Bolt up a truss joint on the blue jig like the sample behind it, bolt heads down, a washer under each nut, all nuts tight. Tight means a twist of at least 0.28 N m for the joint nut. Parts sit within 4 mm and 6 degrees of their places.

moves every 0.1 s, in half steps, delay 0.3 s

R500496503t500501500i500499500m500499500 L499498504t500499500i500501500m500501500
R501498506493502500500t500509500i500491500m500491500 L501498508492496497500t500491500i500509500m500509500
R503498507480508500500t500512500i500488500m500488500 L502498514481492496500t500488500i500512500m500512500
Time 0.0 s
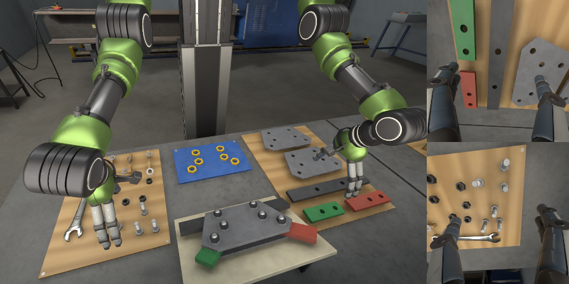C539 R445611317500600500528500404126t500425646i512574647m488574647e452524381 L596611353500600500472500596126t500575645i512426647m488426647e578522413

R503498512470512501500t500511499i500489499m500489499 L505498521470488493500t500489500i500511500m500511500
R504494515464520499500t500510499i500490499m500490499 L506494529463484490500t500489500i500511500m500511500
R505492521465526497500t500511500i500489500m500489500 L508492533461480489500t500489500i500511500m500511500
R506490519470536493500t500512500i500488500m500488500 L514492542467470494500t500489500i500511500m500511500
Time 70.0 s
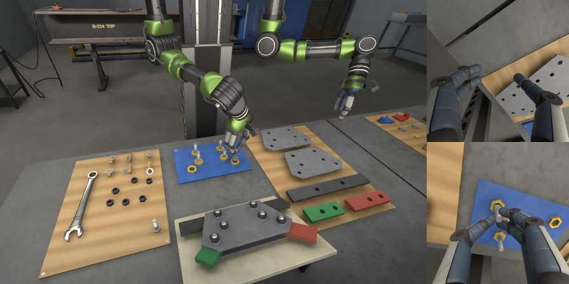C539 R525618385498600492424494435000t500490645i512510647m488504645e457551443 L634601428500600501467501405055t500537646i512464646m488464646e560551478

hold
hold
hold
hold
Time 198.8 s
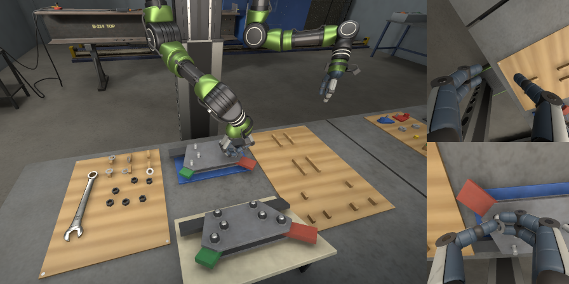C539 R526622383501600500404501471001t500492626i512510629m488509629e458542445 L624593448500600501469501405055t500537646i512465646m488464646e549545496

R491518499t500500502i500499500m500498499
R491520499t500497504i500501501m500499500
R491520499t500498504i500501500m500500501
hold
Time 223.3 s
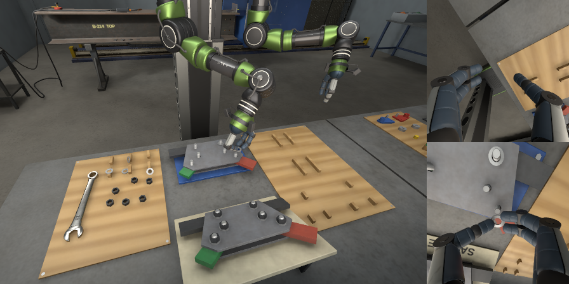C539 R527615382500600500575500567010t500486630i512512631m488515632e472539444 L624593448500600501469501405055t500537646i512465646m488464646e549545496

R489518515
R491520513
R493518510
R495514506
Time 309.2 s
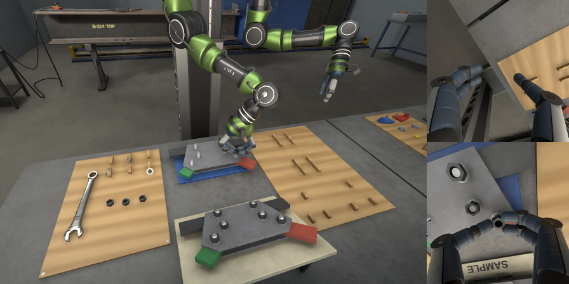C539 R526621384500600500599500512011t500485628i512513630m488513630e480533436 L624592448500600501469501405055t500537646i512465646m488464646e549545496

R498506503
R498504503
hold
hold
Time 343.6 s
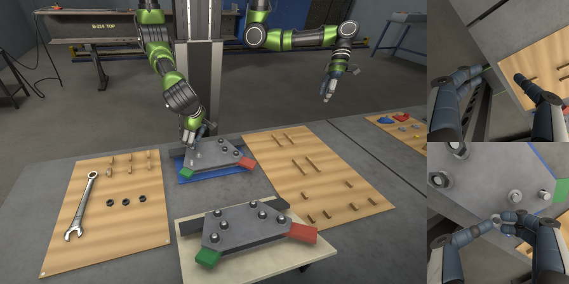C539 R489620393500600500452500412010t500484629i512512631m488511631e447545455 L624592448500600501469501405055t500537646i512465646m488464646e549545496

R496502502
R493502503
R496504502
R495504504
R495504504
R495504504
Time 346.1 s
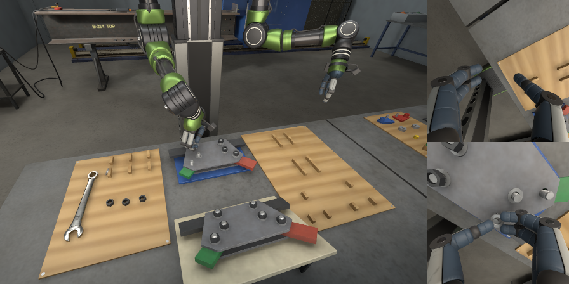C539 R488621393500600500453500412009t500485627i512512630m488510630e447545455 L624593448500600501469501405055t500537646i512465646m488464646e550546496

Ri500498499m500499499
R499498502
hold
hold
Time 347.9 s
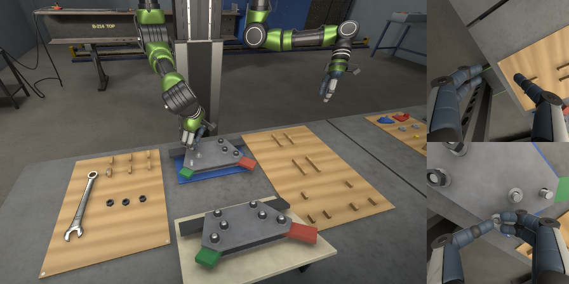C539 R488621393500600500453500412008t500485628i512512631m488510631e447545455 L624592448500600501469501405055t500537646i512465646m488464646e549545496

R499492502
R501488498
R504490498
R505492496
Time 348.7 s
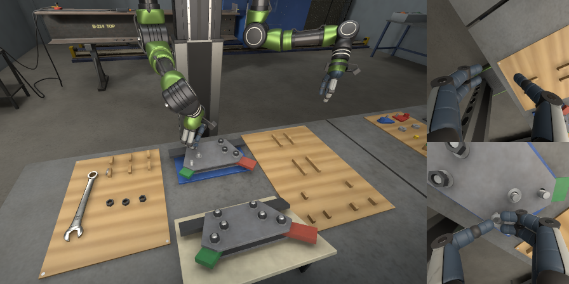C539 R489619393500600500452500412008t500485628i512512631m488510631e447545455 L624592448500600501469501405055t500537646i512465646m488464646e549545496

hold
R499500504
R500500510
R500502510
R499502509
hold
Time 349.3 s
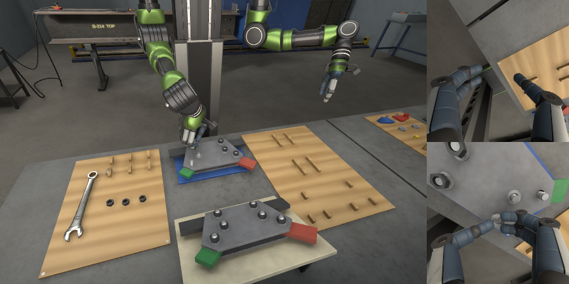C539 R489619392500600500452500412008t500485628i512512631m488510631e447545455 L624592448500600501469501405055t500537646i512465646m488464646e549545496

hold
hold
R497502500
R494504501
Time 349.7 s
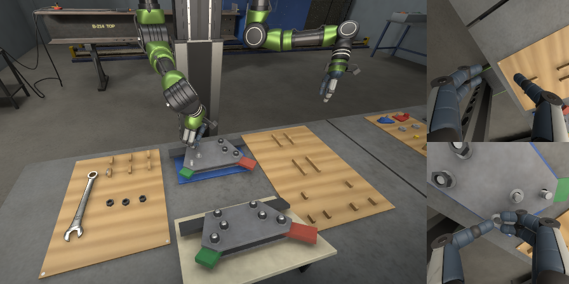C539 R489619394500600500452500412008t500485628i512512631m488510631e447545456 L624592448500600501469501405055t500537646i512465646m488464646e549545496

R494504501
R493504503
R495504504
R495504504
R496504502
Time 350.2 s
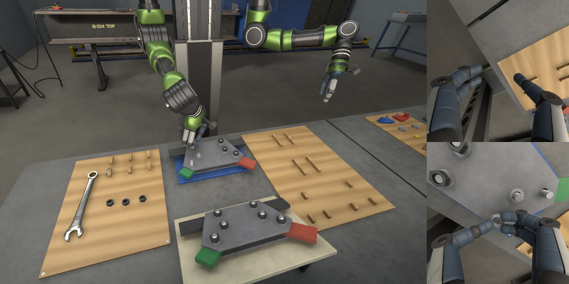C539 R489620393500600500452500412008t500485628i512512631m488510631e447545456 L624592448500600501469501405055t500537646i512465646m488464646e549545496

R496504502
R496504502
R496504502
hold
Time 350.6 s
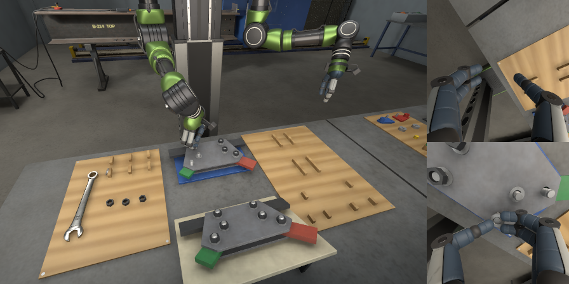C539 R488621394500600500452500412008t500485628i512512631m488510631e447545456 L624592448500600501469501405055t500537646i512465646m488464646e549545496

R499502502
hold
hold
hold
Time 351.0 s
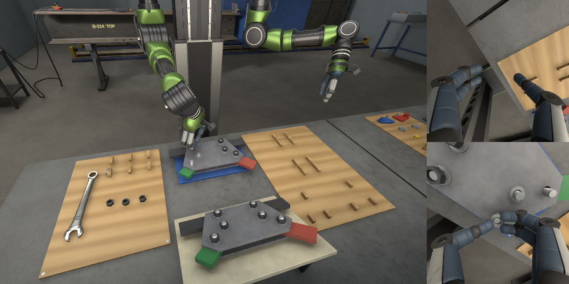C539 R488621394500600500453500412008t500485628i512512631m488510631e447545456 L624592448500600501469501405055t500537646i512465646m488464646e549545496

R499502502
R499506502
R497508500
R497510500
R497512500
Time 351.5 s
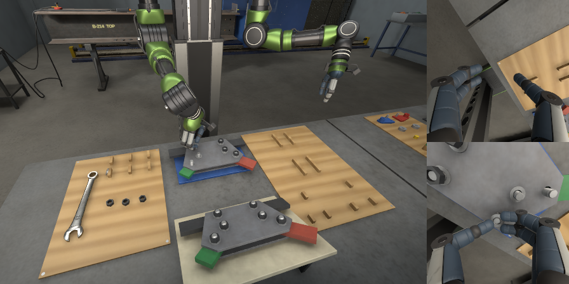C539 R488622394500600500452500412008t500485628i512512631m488510631e447545456 L624592448500600501469501405055t500537646i512465646m488464646e549545496

R498514503
hold
hold
hold
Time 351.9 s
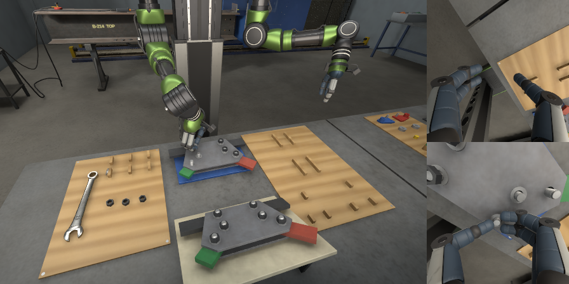C539 R488623394500600500453500412008t500485628i512512631m488510631e447545455 L624592448500600501469501405055t500537646i512465646m488464646e549545496

hold
Rt500502499m500499500
Rt500501500i500499500
Rt500499500i500501500m500501500
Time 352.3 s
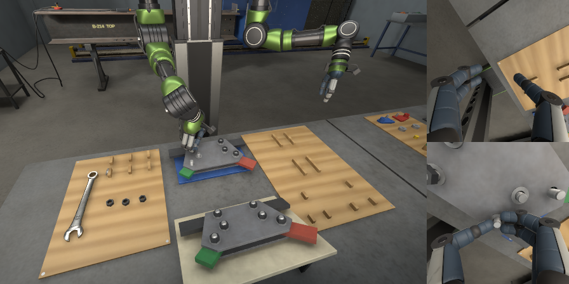C539 R488625394500600500452500412008t500485628i512512631m488510631e447545455 L624592448500600501469501405055t500537646i512465646m488464646e549545496

R497500500t500498500i500502500m500503500
Rt500496500i500504500m500504500
Rt500495500i500505500m500505500
R499500502t500491501i500513500m500512500
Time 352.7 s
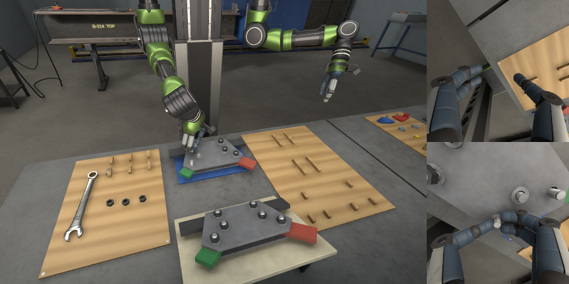C539 R488625394500600500452500412009t500485628i512512631m488511631e447545455 L624592448500600501469501405055t500537646i512465646m488464646e549545496

Rt500494501i500513499
Rt500496501i500511499
Ri500503499
R497494500t500497501i500498500m500501499
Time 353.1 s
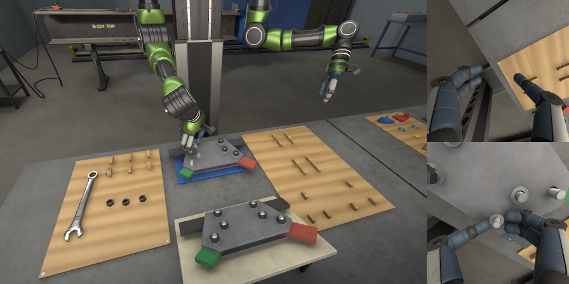C539 R488625394500600500452500412028t500477629i512523631m488521631e447545455 L624592448500600501469501405055t500537646i512465646m488464646e549545496

R493464500
R481434496497496500500t500498501i500497500
R448430483489490502500t500500501
R412448471480484503500t500501500
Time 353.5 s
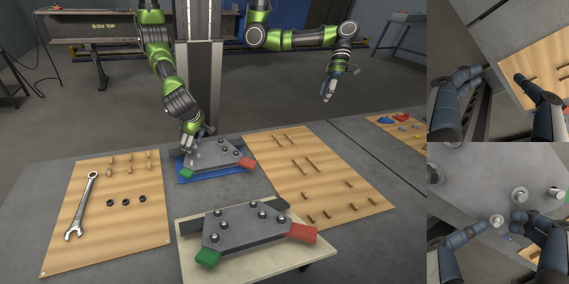C539 R488624394500600500452500412033t500475629i512526630m488524631e447545455 L624592448500600501469501405055t500537646i512465646m488464646e549545496

R386472460472478505500
R369488455470476508500
R365494455471474509500
R361496457475474511500
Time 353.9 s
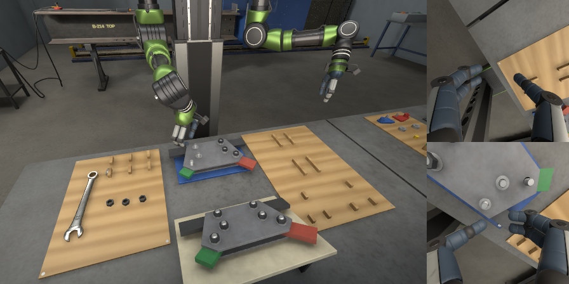C539 R479615391500600493458494410032t500475630i512524630m488524630e445545459 L624592448500600501469501405055t500537646i512465646m488464646e549545496

R364496456479474512500
R365498455483474513500
R365500455489472512500
R363502454495472511500
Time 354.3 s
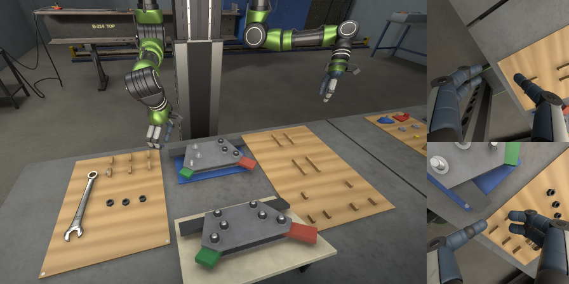C539 R456614382498597477473477407032t500475630i512524630m488524630e444545464 L624592448500600501469501405055t500537646i512465646m488464646e549545496

R362502452497472508500
R362504452496474505500
R369512453493474503500
R382526459490478503500
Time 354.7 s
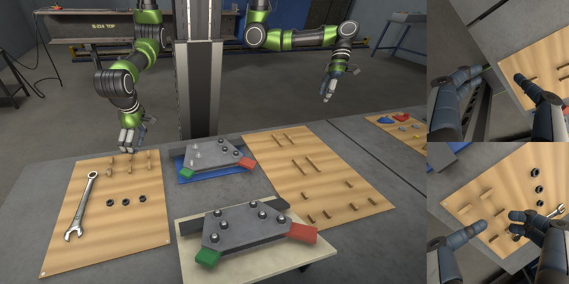C539 R435614374497596472488472405032t500475630i512524630m488524630e443545458 L624592448500600501469501405055t500537646i512465646m488464646e550545496

R411548470490482503500
R443564484
R471554492
hold
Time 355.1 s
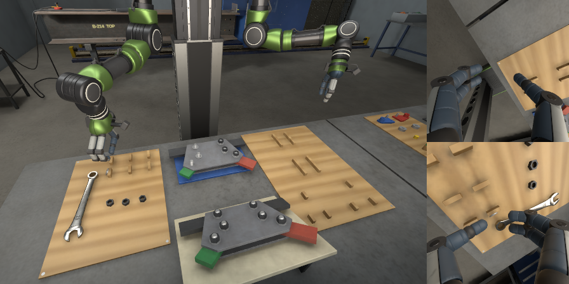C539 R418616368500595468499468405032t500475630i512524630m488524630e440545452 L624592448500600501469501405055t500537646i512465646m488464646e549545496

hold
R499504502
hold
R500500503
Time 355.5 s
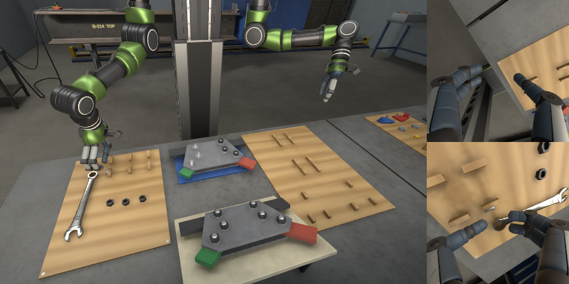C539 R412624366501594467502467406032t500475630i512524630m488524630e438544448 L624592448500600501469501405055t500537646i512465646m488464646e549545496

hold
hold
hold
R502498501
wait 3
R500506503498484499500
R502514504498468499500
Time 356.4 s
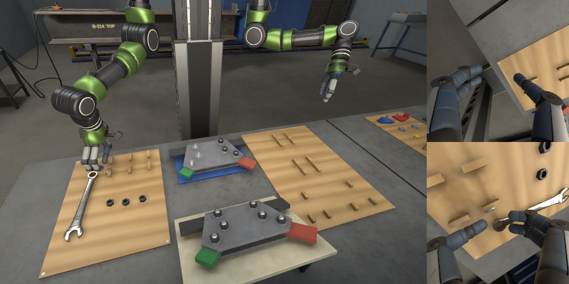C539 R413624366500594466503466406032t500475630i512524630m488524630e438544448 L624592448500600501469501405055t500537646i512465646m488464646e549545496

R504518505498456499500
R506518505500450500500
R506520505500450500500
R505520506500452500500
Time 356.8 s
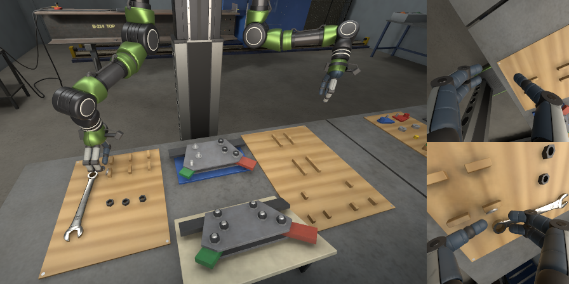C539 R413626366504594466511466407032t500475630i512524630m488524630e438544448 L624592448500600501469501405055t500537646i512465646m488464646e549545496

R504520505498462499500
R502518504500476500500
R504512498
R504508491
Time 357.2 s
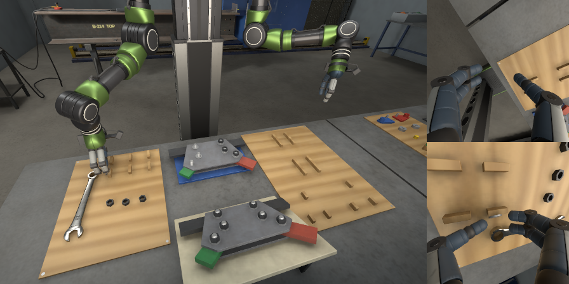C539 R414629366513594469536466413032t500475630i512524630m488524630e438544447 L624592448500600501469501405055t500537646i512465646m488464646e549545496

R505504486
R504500484
R504498484
R506498482
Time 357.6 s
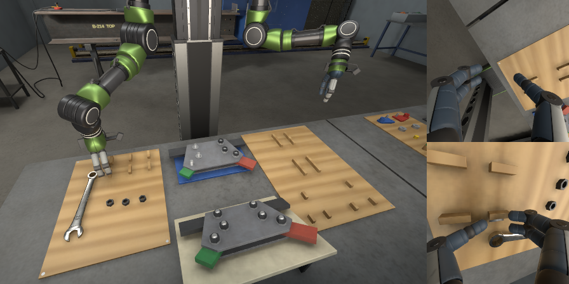C539 R415631366516594470542466416032t500475630i512524630m488524630e438543446 L624592448500600501469501405055t500537646i512465646m488464646e549545496

R506500482
R505500479
R507500480
R507500480
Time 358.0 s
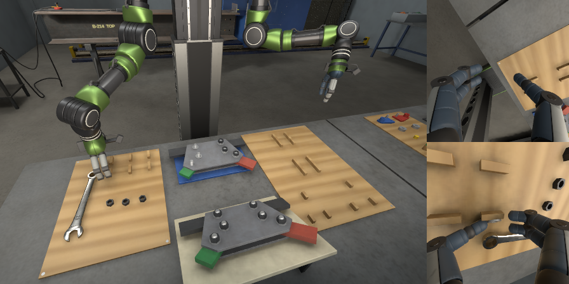C539 R416631362516594470542466416032t500475630i512524630m488524630e437543442 L624592448500600501469501405055t500537646i512465646m488464646e549545496

R506500482
R506500482
R506500482
R507498483
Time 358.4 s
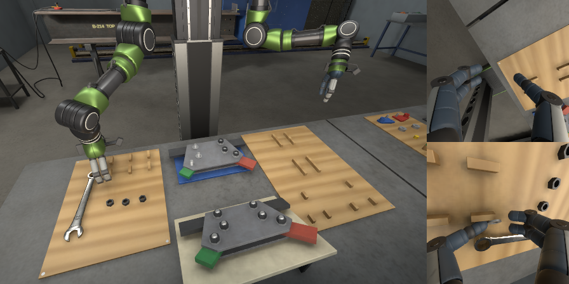C539 R417631360516594470542466416031t500475629i512524630m488524630e437542440 L624592448500600501469501405055t500537646i512465646m488464646e549545496

R507496483
R506492485
R504484491
R502474497502500501500
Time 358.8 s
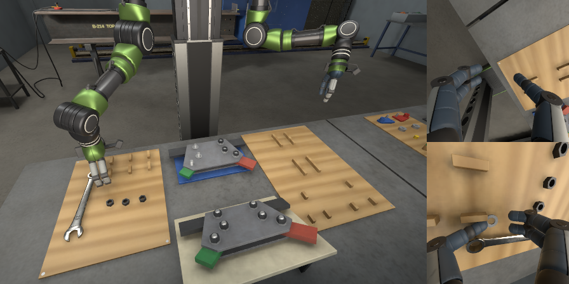C539 R418631356516594470542466416031t500475629i512524630m488524630e436541437 L624592448500600501469501405055t500537646i512465646m488464646e549545496

R502470504511500505500
R500470510523500512500
R499474512536500518500
R497480510539500521500
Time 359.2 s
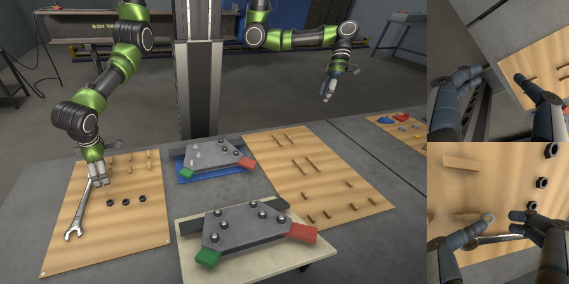C539 R418628355515595471542467416032t500475630i512524630m488524630e436541435 L624592448500600501469501405055t500537646i512465646m488464646e549545496

R497486508531500515500
hold
R499494504
hold
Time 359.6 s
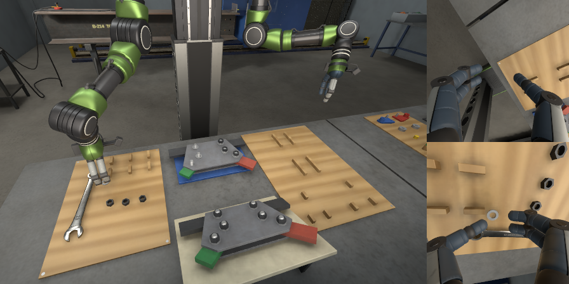C539 R418625357506599489545488411032t500475630i512524630m488524630e437537427 L624592448500600501469501405055t500537646i512465646m488464646e549545496

hold
hold
R494516501508500506500
R490532500516500509500
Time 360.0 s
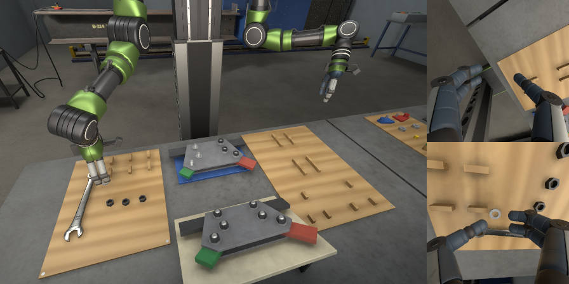C539 R418625357504600492545491411032t500475630i512524630m488524630e437537425 L624592448500600501469501405055t500537646i512465646m488464646e549545496

R492542501516500509500
R494540501
R499534504
R499526504
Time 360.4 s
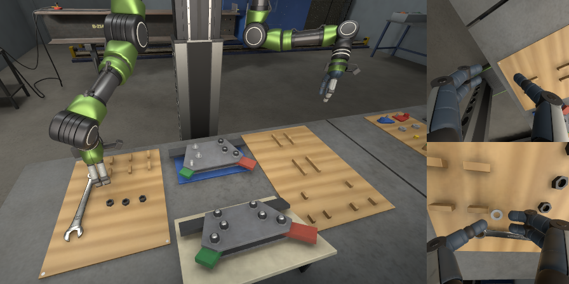C539 R417629357501600498545498411032t500475630i512524630m488524630e436533418 L624592448500600501469501405055t500537646i512465646m488464646e549545496

R499516504
hold
hold
hold
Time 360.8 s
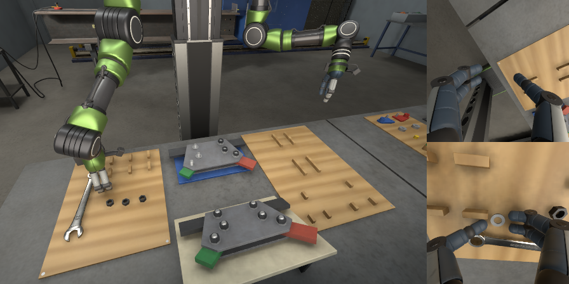C539 R417633357500600500545500411031t500475629i512524630m488524630e435530413 L624592448500600501469501405055t500537646i512465646m488464646e549545496

hold
Rt500499501
Rt500503501i500496500m500496500
Rt500504501i500495500
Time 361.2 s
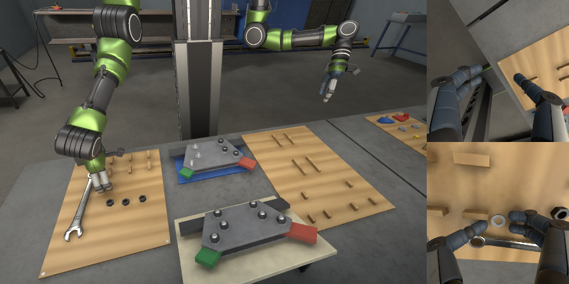C539 R417634357499600501545501411031t500476629i512524630m488524630e435529411 L624592448500600501469501405055t500537646i512465646m488464646e549545496

Rm500495500
Rt500504500i500495500m500495500
Rt500504500i500495500m500495500
Rt500504500i500495500m500495500
R502502501t500504501i500495500m500495500
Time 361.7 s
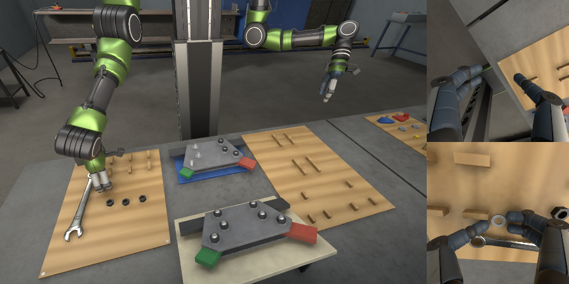C539 R416633357499600501545501411024t500478629i512520630m488520630e435529411 L624592448500600501469501405055t500537646i512465646m488464646e549545496

Rt500504501i500495500m500495500
Rt500504501i500495500m500495500
Rt500504501i500500501m500500501
Rt500504501i500501500m500501500
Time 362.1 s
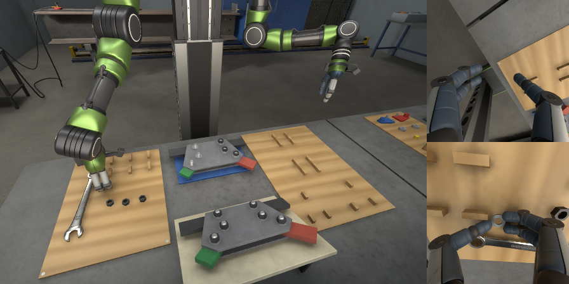C539 R417634357499600501545501411014t500483628i512514630m488514630e435529411 L624592448500600501469501405055t500537646i512465646m488464646e549545496

Rt500499500i500498499m500499499
Rt500502498i500495497m500495497
R500498503t500504497i500492496m500492496
R502492504t500507496i500491496m500492496
